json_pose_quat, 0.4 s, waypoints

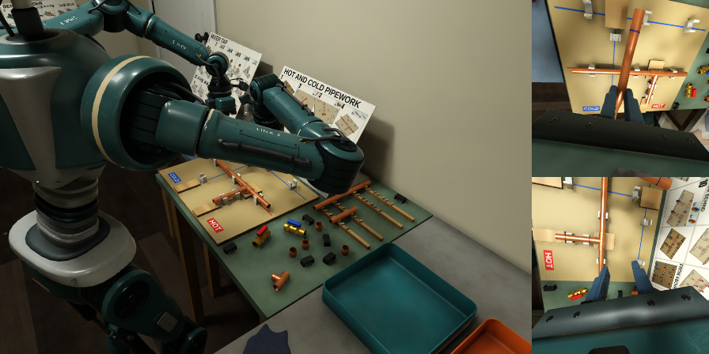R 424 -213 165, 21 13 -97, 98 -7 20, 39. L 464 -41 152, -11 -13 -99, -51 -84 17, 14. Base. Camera -301 -658 683, 70 43 -58, 53 -85 1
{"right": {"position": [0.424, -0.213, 0.165], "rotation": [0.025, 0.723, 0.680, 0.123], "gripper": 0.039}, "left": {"position": [0.464, -0.041, 0.152], "rotation": [0.078, 0.960, -0.268, -0.035], "gripper": 0.014}, "base": [0.000, 0.000, 0.000]}

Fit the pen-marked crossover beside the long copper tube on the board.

{"right": {"position": [0.391, -0.260, 0.158], "rotation": [-0.024, 0.858, 0.512, 0.029], "gripper": 0.043}, "left": {"position": [0.461, -0.041, 0.117], "rotation": [0.001, 0.980, -0.201, -0.001], "gripper": 0.000}}
